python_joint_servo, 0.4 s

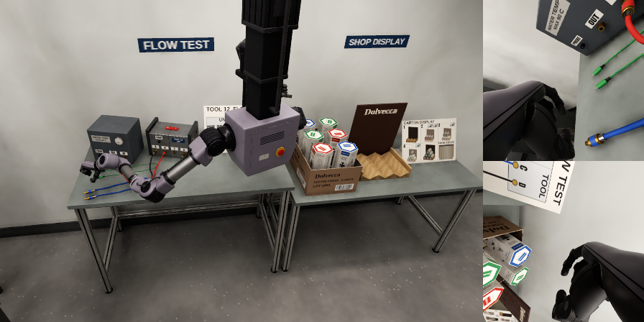R joints 44 -15 136 -82 -104 -91, 302 -397 412, -33 -88 -35, 94 -25 -24, 13, tips 16 27 109, 23 66 110, 5 43 74, -11 40 66, -27 38 60. L joints 7 52 78 16 -43 12, 508 722 89, 9 49 -87, -96 -20 -21, 13, tips 15 -27 109, 23 -66 109, 5 -43 75, -11 -40 66, -27 -38 59. Torso joints 462. Base. Camera -1033 732 1191, 69 -42 -59, -50 -86 3
right.servo_j([0.773, -0.264, 2.367, -1.431, -1.823, -1.596])
right.gripper.move(0.013)
right.move_thumb(0.016, 0.027, 0.109)
right.move_index(0.023, 0.066, 0.110)
right.move_middle(0.005, 0.043, 0.074)
right.move_ring(-0.011, 0.040, 0.066)
right.move_little(-0.027, 0.038, 0.060)
left.servo_j([0.119, 0.909, 1.363, 0.276, -0.759, 0.201])
left.gripper.move(0.013)
left.move_thumb(0.015, -0.027, 0.109)
left.move_index(0.023, -0.066, 0.109)
left.move_middle(0.005, -0.043, 0.075)
left.move_ring(-0.011, -0.040, 0.066)
left.move_little(-0.027, -0.038, 0.059)
torso.move(0.462)
base.move(0.000, 0.000, 0.000)

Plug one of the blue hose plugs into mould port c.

right.servo_j([0.810, -0.257, 2.355, -1.438, -1.838, -1.618])
left.servo_j([0.116, 0.926, 1.380, 0.289, -0.774, 0.206])
left.move_thumb(0.016, -0.027, 0.109)
left.move_index(0.022, -0.066, 0.109)
left.move_middle(0.005, -0.043, 0.074)
left.move_ring(-0.011, -0.041, 0.066)
torso.move(0.419)
base.move(0.000, 0.000, -0.001)
